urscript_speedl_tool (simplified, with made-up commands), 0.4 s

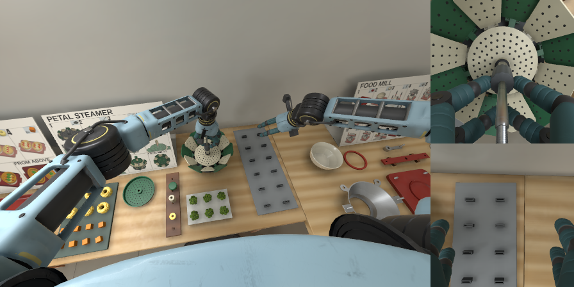R 247 531 414, -8 91 42, 98 0 19, 112, tips 18 -66 131, 19 65 131, -19 65 132, -19 -65 131. L -30 584 386, 0 100 0, -97 0 26, 19, tips 19 17 130, 19 -18 130, -19 -5 126, -19 6 126. Base. Head -9 57. Camera 705, 0 84 54, 100 0 0

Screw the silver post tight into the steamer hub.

right: speedl(in_tool([0.000, 0.000, 0.000, 0.00, 0.00, 0.00]), a=5)
right: rq_move(0)
right: set_thumb([0.000, 0.000, 0.000])
right: set_index([0.000, 0.000, 0.000])
right: set_middle([0.000, 0.000, 0.000])
right: set_ring([0.000, 0.000, 0.000])
left: speedl(in_tool([0.002, -0.013, 0.000, 0.02, 0.01, 0.73]), a=5)
left: rq_move(245)
left: set_thumb([0.000, 0.000, 0.000])
left: set_index([0.000, 0.000, 0.000])
left: set_middle([0.000, 0.000, 0.000])
left: set_ring([0.000, 0.000, 0.000])
set_base([0.000, 0.000, 0.000])
set_head([0.00, 0.00])
